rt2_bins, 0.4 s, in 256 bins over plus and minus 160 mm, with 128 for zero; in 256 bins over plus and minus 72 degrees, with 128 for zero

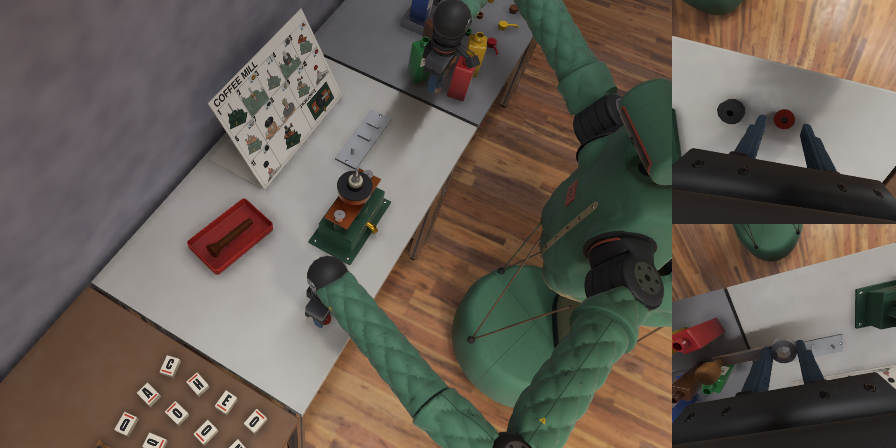R 550 -236 254, 0 0 -100, 37 93 0, 33. L 739 355 34, 0 0 -100, 38 93 0, 48. Camera 690 898 1384, 4 -51 -86, -99 -15 4

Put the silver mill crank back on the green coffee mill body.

0 150 166 134 128 128 128 254 128 129 128 128 128 128 143
